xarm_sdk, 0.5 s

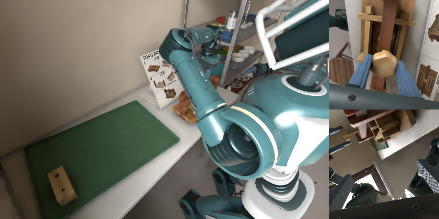R 307 -316 976, 15 94 -32, -20 -29 -94, 110. L 427 -99 1023, 0 0 -100, 100 -2 0, 41. Base. Camera -54 525 1448, 59 -48 -64, -61 -79 3
right.set_servo_cartesian([306.8, -315.8, 975.8, -108.7, 8.1, -11.8])
right.set_gripper_position(850)
left.set_servo_cartesian([426.9, -98.9, 1023.3, 180.0, -0.1, 89.0])
left.set_gripper_position(314)
base.move(0.0, 0.0, 0.0)

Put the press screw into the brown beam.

left.set_servo_cartesian([426.9, -98.8, 1020.3, 180.0, -0.1, 85.5])
left.set_gripper_position(277)
base.move(-0.2, 0.1, 0.0)
